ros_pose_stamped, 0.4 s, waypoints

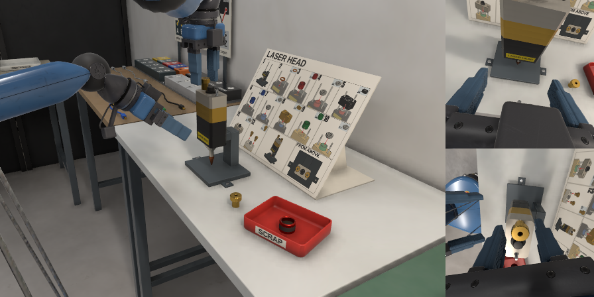R 553 215 240, 0 0 -100, 99 12 0, 45. L 454 200 144, 76 -13 -64, -17 -98 0, 94. Base. Camera 15 -511 453, 58 71 -40, 77 -63 0
right_pose: {position: {x: 0.5530, y: 0.2149, z: 0.2400}, orientation: {x: 0.662, y: 0.749, z: 0.000, w: 0.000}}
right_gripper: {position: 0.0447}
left_pose: {position: {x: 0.4543, y: 0.1998, z: 0.1436}, orientation: {x: 0.902, y: -0.079, z: 0.423, w: 0.037}}
left_gripper: {position: 0.0940}
base: {forward: 0.0000, left: 0.0000, turn_left: 0.000}

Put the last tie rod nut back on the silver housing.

right_pose: {position: {x: 0.5537, y: 0.2126, z: 0.2567}, orientation: {x: 0.661, y: 0.750, z: 0.001, w: 0.001}}
left_pose: {position: {x: 0.4544, y: 0.2001, z: 0.1439}, orientation: {x: 0.902, y: -0.079, z: 0.422, w: 0.037}}
base: {forward: 0.0000, left: -0.0002, turn_left: 0.000}
